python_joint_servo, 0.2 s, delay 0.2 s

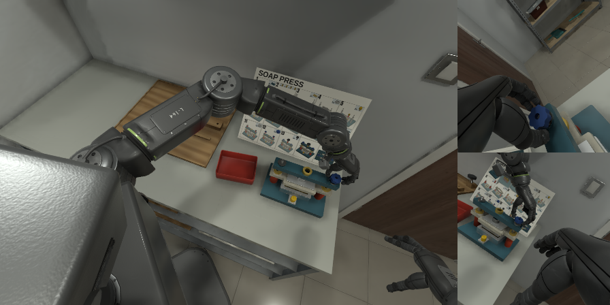R joints 62 54 -47 98 94 -69 -4, 542 -188 251, -10 26 -96, 72 68 12, 81, tips 13 -10 103, 18 89 104, 3 90 105, -11 90 102, -24 88 86. L joints 96 21 -108 69 101 -42 -2, 644 36 174, -1 2 -100, -68 74 2, 36, tips 11 -15 104, 21 -64 105, 5 -65 105, -8 -34 51, -18 -33 46. Torso joints 787. Base. Camera 187 -57 753, 29 47 -83, 88 -47 4
right.servo_j([1.074, 0.941, -0.820, 1.714, 1.648, -1.199, -0.071])
right.gripper.move(0.081)
right.move_thumb(0.013, -0.010, 0.103)
right.move_index(0.018, 0.089, 0.104)
right.move_middle(0.003, 0.090, 0.105)
right.move_ring(-0.011, 0.090, 0.102)
right.move_little(-0.024, 0.088, 0.086)
left.servo_j([1.679, 0.374, -1.876, 1.209, 1.770, -0.735, -0.036])
left.gripper.move(0.036)
left.move_thumb(0.011, -0.015, 0.104)
left.move_index(0.021, -0.064, 0.105)
left.move_middle(0.005, -0.065, 0.105)
left.move_ring(-0.008, -0.034, 0.051)
left.move_little(-0.018, -0.033, 0.046)
torso.move(0.787)
base.move(0.000, 0.000, 0.000)

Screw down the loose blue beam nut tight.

right.servo_j([1.074, 0.939, -0.821, 1.712, 1.646, -1.198, -0.072])
left.servo_j([1.859, 0.183, -2.149, 1.337, 1.287, -0.983, 1.482])
left.gripper.move(0.044)
left.move_thumb(0.012, -0.011, 0.105)
left.move_index(0.020, -0.068, 0.105)
left.move_middle(0.005, -0.068, 0.105)
left.move_ring(-0.008, -0.034, 0.055)
left.move_little(-0.017, -0.033, 0.050)
base.move(0.000, 0.000, 0.001)
